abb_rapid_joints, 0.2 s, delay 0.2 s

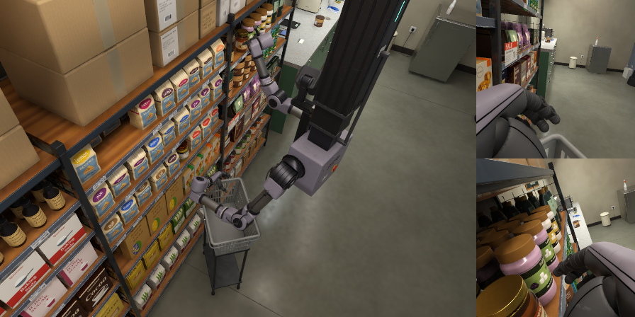R joints 89 -6 60 -41 -94 90, 709 -317 1621, 82 2 -57, 2 -100 0, 96, tips 15 -13 122, 26 105 124, 5 107 124, -16 107 121, -40 102 103. L joints 10 23 76 -97 98 134, 384 184 1022, -52 -47 -71, -56 82 -14, 83, tips 15 2 124, 25 -95 126, 5 -95 126, -15 -96 122, -38 -93 108. Torso joints 607. Base. Camera -340 1098 2525, 40 -55 -74, -75 -66 8
T_ROB_R: MoveAbsJ [88.6,-6.3,60.1,-41.3,-94.4,89.7], vmax, fine, tool0;
T_ROB_R: g_MoveTo 96.0;
T_ROB_R: Set_thumb [14.9,-13.1,122.2];
T_ROB_R: Set_index [25.9,105.3,124.2];
T_ROB_R: Set_middle [5.0,107.4,124.5];
T_ROB_R: Set_ring [-16.2,106.8,121.2];
T_ROB_R: Set_little [-39.7,101.8,103.2];
T_ROB_L: MoveAbsJ [10.3,22.9,76.2,-97.3,97.9,134.4], vmax, fine, tool0;
T_ROB_L: g_MoveTo 82.6;
T_ROB_L: Set_thumb [14.8,2.2,124.5];
T_ROB_L: Set_index [24.9,-95.4,125.6];
T_ROB_L: Set_middle [5.0,-95.4,125.5];
T_ROB_L: Set_ring [-15.2,-96.0,122.0];
T_ROB_L: Set_little [-37.7,-92.6,107.7];
Set_torso [607.2];
Set_base [0.0,0.0,0.0];

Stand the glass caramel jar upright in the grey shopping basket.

T_ROB_R: MoveAbsJ [92.1,-6.5,46.8,-42.6,-88.3,97.4], vmax, fine, tool0;
T_ROB_R: g_MoveTo 93.5;
T_ROB_R: Set_thumb [14.9,-8.4,124.2];
T_ROB_R: Set_index [25.7,99.3,125.2];
T_ROB_R: Set_middle [5.0,99.6,124.9];
T_ROB_R: Set_ring [-15.9,100.0,121.6];
T_ROB_R: Set_little [-39.2,98.2,105.4];
T_ROB_L: g_MoveTo 82.2;
T_ROB_L: Set_thumb [14.9,2.6,124.6];
T_ROB_L: Set_index [24.9,-95.1,125.4];
T_ROB_L: Set_middle [5.0,-95.1,125.4];
T_ROB_L: Set_ring [-15.1,-95.4,122.0];
T_ROB_L: Set_little [-38.0,-94.4,106.9];
Set_base [0.0,0.1,0.0];
